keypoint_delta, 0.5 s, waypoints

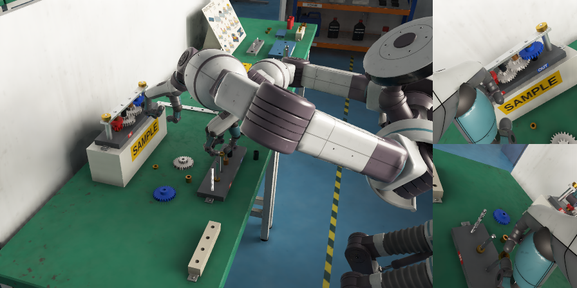R 15 785 1143, -5 100 -2, -92 -5 -39, 4, tips 24 40 133, 27 73 136, 9 56 78. L -176 672 1170, -7 100 2, 95 7 -31, 16, tips 25 -32 134, 25 -84 135, 8 -55 93. Base. Camera 877, 0 55 84, 100 0 0

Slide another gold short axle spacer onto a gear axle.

R500514500496500498504501502t502516492i503484490m500500500 L500500500504500499496500501t500500500i500500500m500500500 B500500500
